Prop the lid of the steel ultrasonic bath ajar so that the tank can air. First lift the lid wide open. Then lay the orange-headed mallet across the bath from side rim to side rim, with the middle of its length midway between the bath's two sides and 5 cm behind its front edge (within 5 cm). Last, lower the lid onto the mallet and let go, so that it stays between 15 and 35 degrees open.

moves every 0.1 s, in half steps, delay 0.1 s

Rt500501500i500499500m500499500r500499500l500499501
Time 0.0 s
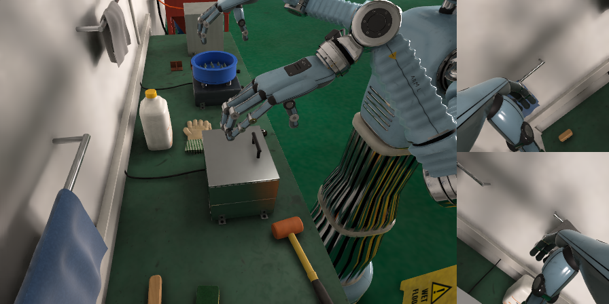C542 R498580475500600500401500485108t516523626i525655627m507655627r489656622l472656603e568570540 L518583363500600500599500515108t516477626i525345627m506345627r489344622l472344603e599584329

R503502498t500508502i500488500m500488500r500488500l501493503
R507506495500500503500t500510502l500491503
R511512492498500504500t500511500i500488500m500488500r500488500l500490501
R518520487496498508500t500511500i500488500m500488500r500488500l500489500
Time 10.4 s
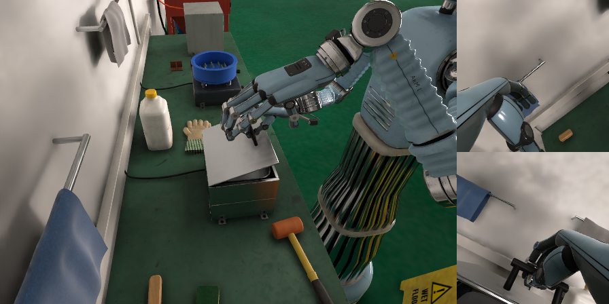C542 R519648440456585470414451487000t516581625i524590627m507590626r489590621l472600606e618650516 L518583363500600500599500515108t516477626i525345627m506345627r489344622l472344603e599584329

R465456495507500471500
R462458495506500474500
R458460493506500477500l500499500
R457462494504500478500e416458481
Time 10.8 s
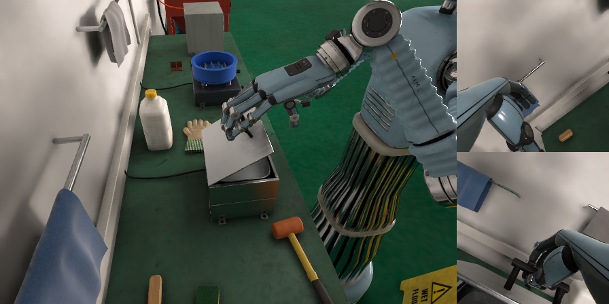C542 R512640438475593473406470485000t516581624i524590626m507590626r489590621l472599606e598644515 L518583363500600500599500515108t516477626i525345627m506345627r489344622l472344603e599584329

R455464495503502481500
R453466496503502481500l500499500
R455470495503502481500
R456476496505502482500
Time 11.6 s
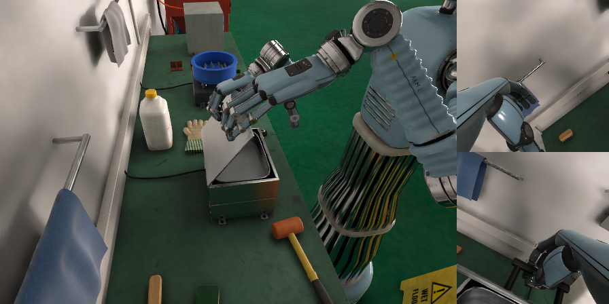C542 R497630436502597477401498484000t516581624i524590626m507590626r489590621l472598607e571628505 L518583363500600500599500515108t516477626i525345627m506345627r489344622l472344603e599584329

R483496500501502494500l500499499
R488498501
hold
Rl500499500
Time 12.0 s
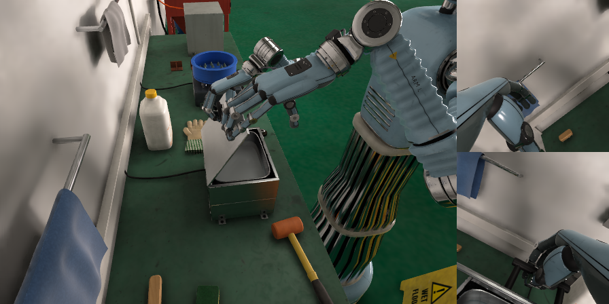C542 R494629436505597478401501485000t516581624i524590626m507590626r489590621l472597606e568625503 L518583363500600500599500515108t516477626i525345627m506345627r489344622l472344603e599584329

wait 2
R494498502500500497500
R488498501501500494500l500499500
R478496500503502493500
R471494501503502491500
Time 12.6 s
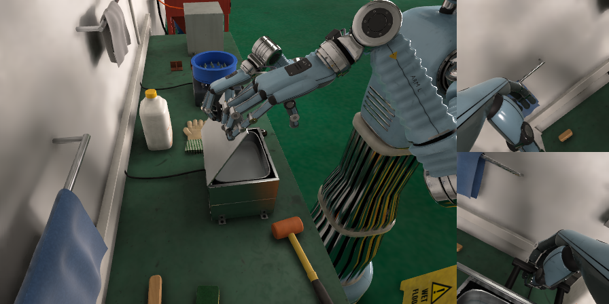C542 R493629435507597478401503484000t516581624i524590626m507590626r489590621l472597606e567624503 L518582363500600500599500515108t516477626i525345627m506345627r489344622l472344603e599584329

R464494498502502486500l500499500
R461494496502502486500
R461496496502502486500
R462496495502500486500l500499500
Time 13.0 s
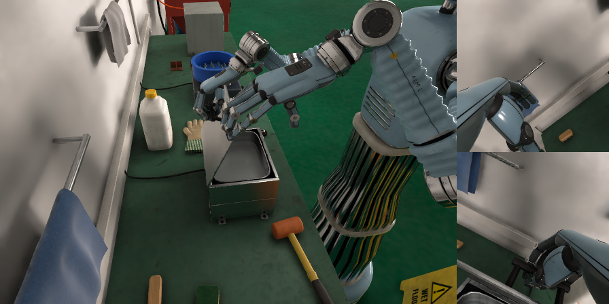C542 R487627435516597479402513485000t516581624i524590626m507590626r489590621l472596606e562617498 L518582363500600500599500515108t516477626i525345627m506345627r489344622l472344603e599584329

R464498494502500486500
R468500496502502489500l500499500
R476500497503502493500l500499500
R486500500502500496500
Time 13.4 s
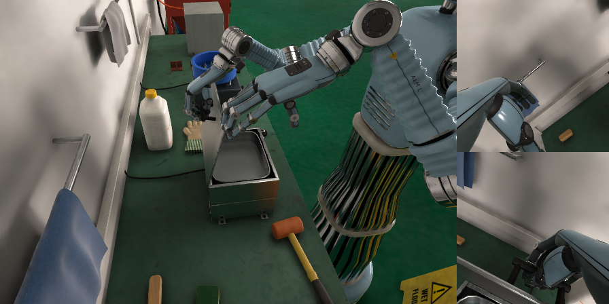C542 R481627434525595481404523485000t516581624i524590626m507590626r489590621l472595606e556608492 L518582363500600500599500515108t516477626i525345627m506345627r489344622l472344603e599584329

R493500500l500499500
hold
Rl500499500
hold
Rl500499500
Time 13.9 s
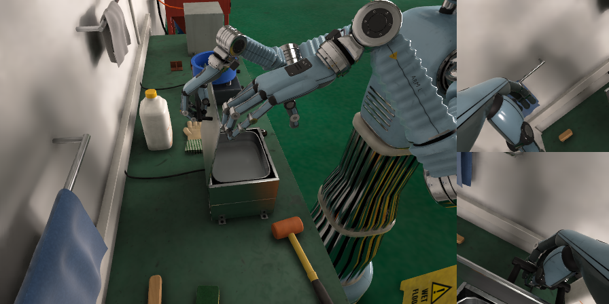C542 R478627433528594482404525485000t516581624i524590626m507590626r489590621l472594606e555606490 L518583363500600500599500515108t516477626i525345627m506345627r489344622l472344603e599584329

R496500501499500498500
R493500500500500497500l501498500
R487500499501500494500
R482500498501500494500
R476502497501502492500
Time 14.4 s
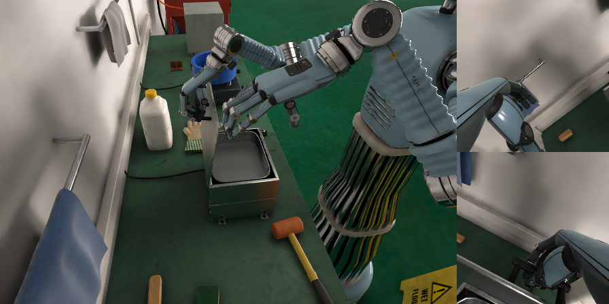C542 R477627433530594482405528485000t516581624i524590626m507590626r489590621l473593606e554604489 L518582363500600500599500515108t516477626i525345627m506345627r489344622l472344603e599584329

R473504497501502492500
R472504495501500492500
R475506496501500492500
R478506496501500492500
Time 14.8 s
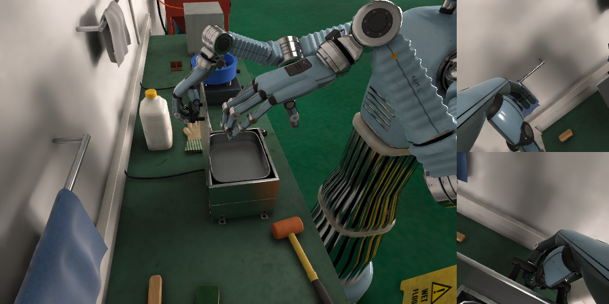C542 R472628432536591482407534485000t516581624i524590626m507590626r489590621l473592606e552596483 L518582363500600500599500515108t516477626i525345627m506345627r489344622l472344603e599584329

R481504497503500493500
R486502498502500496500
R490502500500502497500
hold
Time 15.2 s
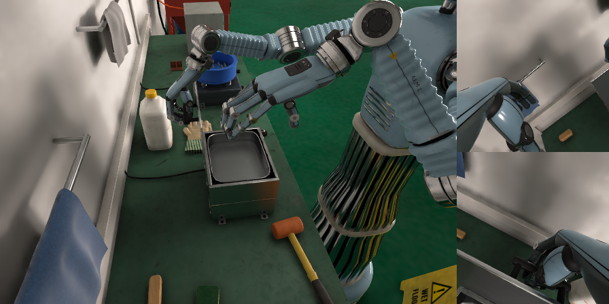C542 R468629432542589483409540486000t516582624i524590626m507590626r489590621l473592606e550587477 L518583363500600500599500515108t516477626i525345627m506345627r489344622l472344603e599584329

hold
hold
L501504502t500495500i500506500m500506500r500506500l500503503
L506508501t500491502i500512500m500512500r500512500l500509503
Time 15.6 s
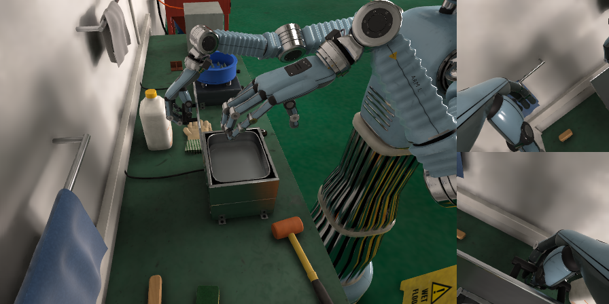C542 R468629432542589483410540486000t516582624i524590626m507590626r489590621l473592606e550585476 L518583363500600500599500515108t516477626i525345627m506345627r489344622l472344603e599584329

L511516502t500489501i500512500m500512500r500512500
L514524502500498500500t500489500i500512500m500512500r500512500l500512500
L519534503t500487500i500512500m500512500r500512500l500511499
L523544506500498500500t500491500i500512500m500512500r500512500l500511499
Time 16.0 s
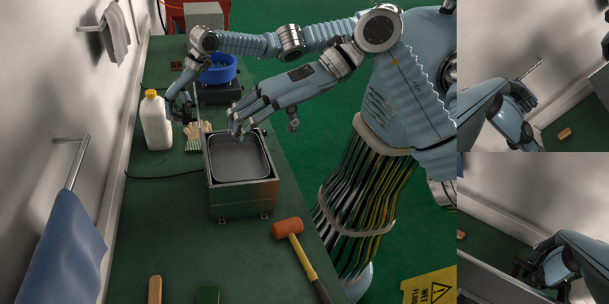C542 R467629432542589483409540486000t516582624i524590626m507590626r489590621l473592606e550585476 L520586363500600500599500516091t516466628i525358627m506358627r489358622l472355607e601586328

L528554505i500512500m500512500r500512500l500511499
L533562506500498500500t500495498i500505500m500505500r500505500l500505500
L537572508502496499500t500493500i500505500m500505500r500505500l500504500
L541580510500496497500t500498500i500502500m500501500
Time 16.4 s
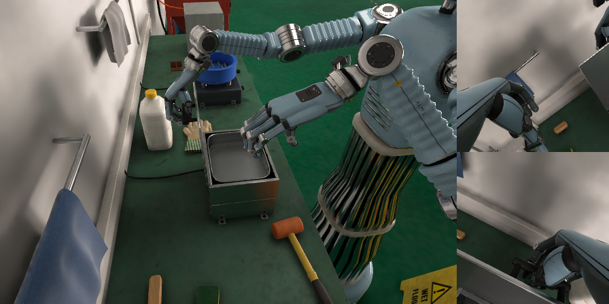C542 R467629432542589483410540486000t516582624i524590626m507590626r489590621l473592606e550585476 L526598364499600500599501517068t516457628i525373627m506372627r489372622l472370606e609593326

R500500500 L541582513499496498500t500493501i500507500m500504500l500502500
L541584513t500495500i500501500m500501500
L541586510502498499500
L541588510502496499500t500497499
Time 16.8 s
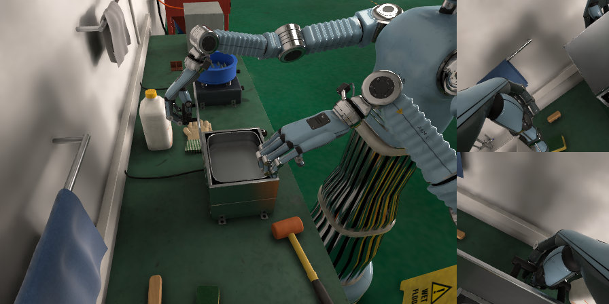C542 R467629432542589483410540486000t516582624i524590626m507590626r489590621l473592606e550585476 L535616367500600500598500520058t516450628i525377627m506375627r489374622l472371606e620603325

L541590510500496500500t500496500i500503500m500502500
L538592510499496498500t500499500i500499500m501500500
L537594508499496498500i500499500m500499500
L536594506500496500500t500501500m500499500
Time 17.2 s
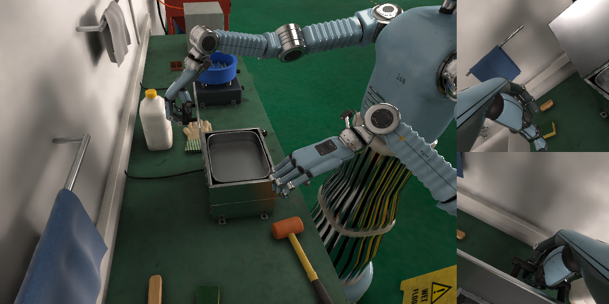C542 R467629432542589483410540486000t516582624i524590626m507590626r489590621l473592606e550585476 L543633368499600500597500522054t516447628i525377627m506375627r489374622l472371606e633613326

L536592506502496499500
L535594508
L531596505500496500500e552532525
L527594503
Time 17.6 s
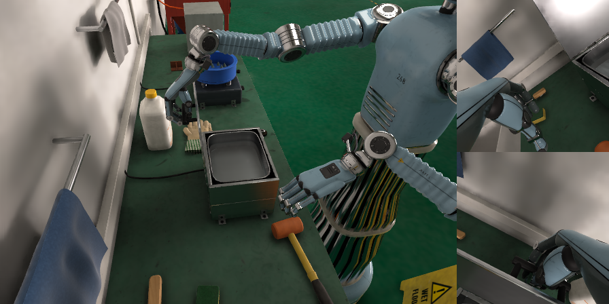C542 R467629432542589483410540486000t516582624i524590626m507590626r489590621l473592606e550585476 L552656370500600501597500525056t516447628i525375627m507375627r489374622l472371606e646622331

L522592504500496500500
L517588503500496500500
L514582502500496500500
L511574502
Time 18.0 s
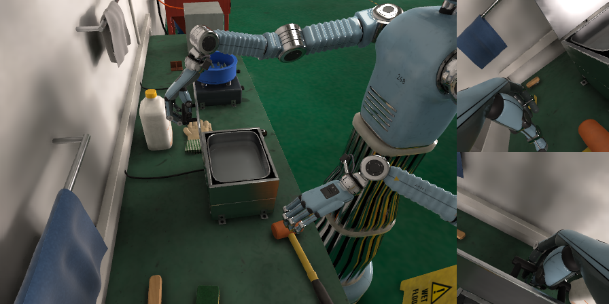C542 R467629432542589483410540486000t516582624i524590626m507590626r489590621l473592606e550585476 L556676370500600500596500528056t516447628i525375627m507375627r489374622l472371606e656629337

L508562501500498500500e513518522
L506552501500498500500e507514517
L504542499500498500500e506512515
L504532499
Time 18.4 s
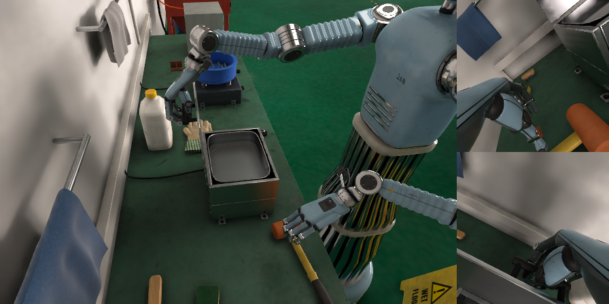C542 R467629432542589483409540486000t516582624i524590626m507590626r489590621l473592606e550585476 L558689371500600500596500530056t516447628i525375627m507375627r489374622l472371606e659634342

L502522499500498500500
L500514500
hold
hold
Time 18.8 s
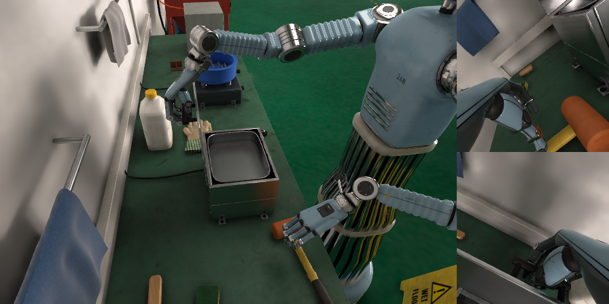C542 R467629432542589483409540486000t516582624i524590626m507590626r489590621l473592606e550585476 L559696371500600500595500531056t516447628i525375627m507375627r489374622l472371606e660636345

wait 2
L500504503t500495500i500505500m500505500r500505500l500505500
L498510504
L497520507i500505500m500505500r500505500l500505500
L497530509t500496499i500503500m500504500r500503500l500503500
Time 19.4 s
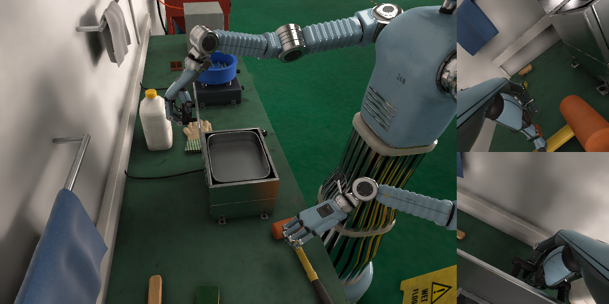C542 R467629432542589483409540486000t516582624i524590626m507590626r489590621l473592606e550585476 L559697371500600500595500531049t516444628i525379627m506378627r489378622l472375606e660636345

L495534511t500497500i500503500m500501500
L496536508i500501500m500501500
L499538508t500499500
L500540507m500501500
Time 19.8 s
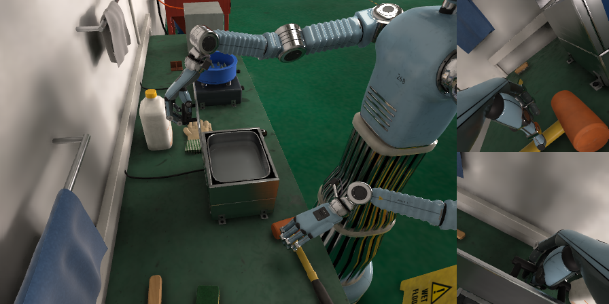C542 R467629432542589483409540486000t516582624i524590626m507590626r489590621l473592606e550585476 L558704373500600500595500531042t516440628i525382627m506381627r489380622l472378606e659640349

L499538506e493510515
L498532504
L500522500
L501514502
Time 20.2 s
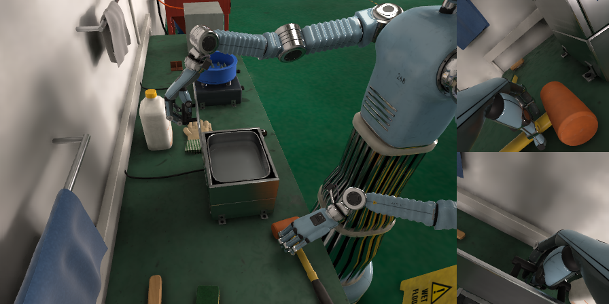C542 R467629432542589483410540486000t516582624i524590626m507590626r489590621l473592606e550585476 L557713374500600500595500531042t516440627i525382627m506382627r489381622l472378606e658642353

L500508500
L500502500
hold
hold
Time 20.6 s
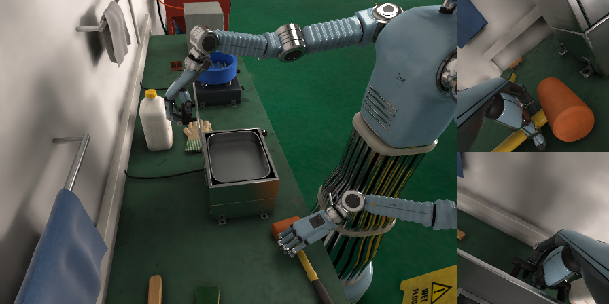C542 R467629432542589483410540486000t516582624i524590626m507590626r489590621l473592606e550585476 L557715374500600500595500531042t516440627i525382627m506382627r489381622l472378606e658643354

Lt500496499i500505500m500505500r500505500l500505500
hold
Lt500495499i500505500m500505500r500505500l500505500
Lt500495499i500505500m500505500r500505500l500505500
Lt499495502i500505500m500505500r500505500l500505500
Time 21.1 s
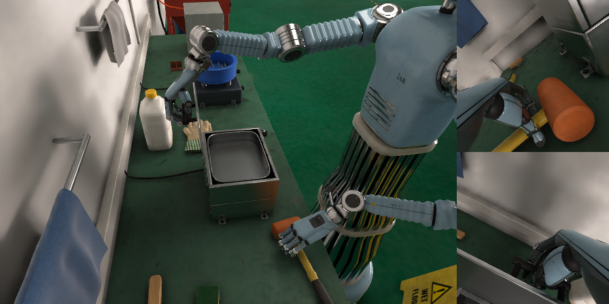C542 R467629432542589483410540486000t516582624i524590626m507590626r489590621l473592606e550585476 L557715374500600500595500531033t517436627i525386627m506386627r489385622l472382606e658643354

Lt499498502i500505500m500505500r500505500l500505500
Lt500502500i500505500m500505500r500505500l500505500
Li500505500m500505500r500505500l500505500
Li500505500m500505500r500505500l500505500
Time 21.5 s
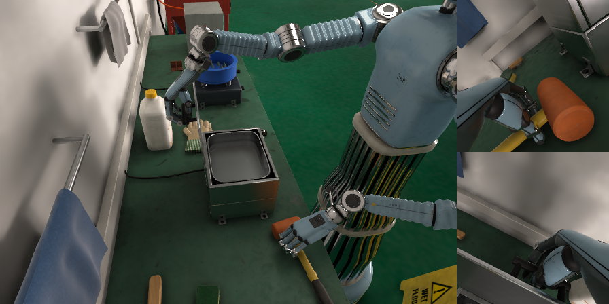C542 R467629432542589483410540486000t516582624i524590626m507590626r489590621l473592606e550585476 L557715374500600500595500531024t516432628i525392627m506392627r489391622l472389606e658643354

Lt500500499i500505500m500505500r500505500l500505500
Li500505500m500499500r499500500l500505500
Lt500492499i500501499m500501499r500501500l500504500
Lt501485496i499505498m500503498r500502499
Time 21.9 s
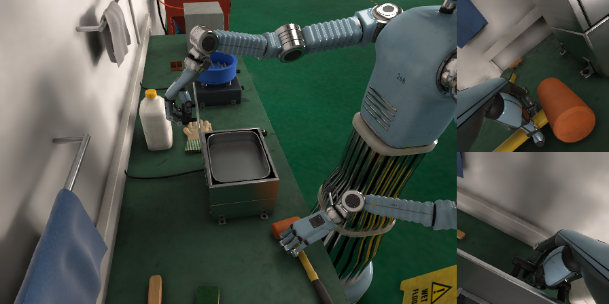C542 R467629432542589483410540486000t516582624i524590626m507590626r489590621l473592606e550585476 L557715374500600500595500531021t516434628i525397628m506396628r489396623l472395606e658643354

Lt501480494i498510497m500506498
Lt501481495i498512497m500507499r500504499
Lt501481495i498514496m500509498l501504500
Lt502481490m499510498
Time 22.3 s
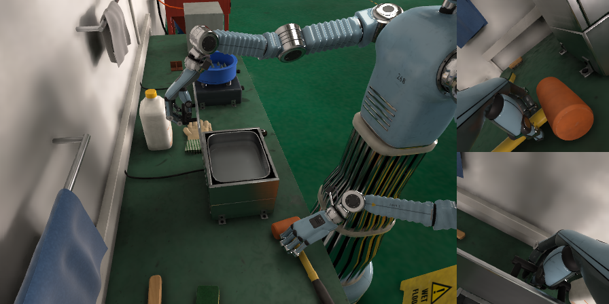C542 R467629432542589483410540486000t516582624i524590626m507590626r489590621l473592606e550585476 L558715374500600500595500531013t516427627i524398627m507397627r489395622l472397606e658643354

hold
hold
Li499515496
hold
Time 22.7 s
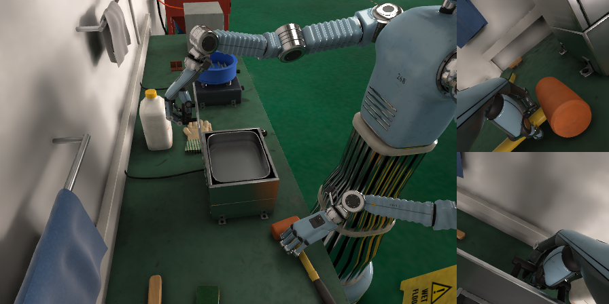C542 R467629432542589483410540486000t516582624i524590626m507590626r489590621l473592606e550585476 L557715374500600500595500531011t516426626i524399627m506398627r489395622l473401606e658643354

L500496503
hold
Lt501484493
hold
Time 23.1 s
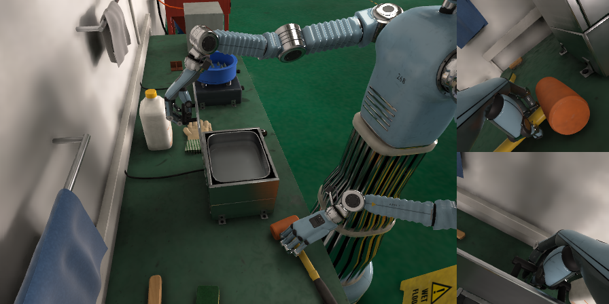C542 R467629432542589483410540486000t516582624i524590626m507590626r489590621l473592606e550585476 L557715374500600500595500531010t517425625i526399627m506398628r489395622l473401606e658643354

hold
L500492500
L500484500
L500472500500500503500
L500462500499502506500
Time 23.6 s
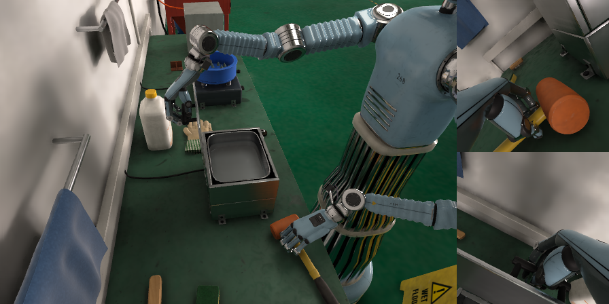C542 R467629432542589483410540486000t516582624i524590626m507590626r489590621l473592606e550585476 L557713374500600500595500531010t517425625i526399628m506398628r489395622l473401606e658643354

L497446500497502507500
L494438499497502507500
L491436501499504508500e501486477
L491440504499504508500e500486478
